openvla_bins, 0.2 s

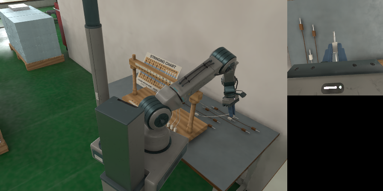R 553 117 1302, 22 93 30, -77 36 -53, 13. Base. Camera 977, 0 -83 -55

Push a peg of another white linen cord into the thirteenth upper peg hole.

125 101 115 129 126 128 0 128 128 128
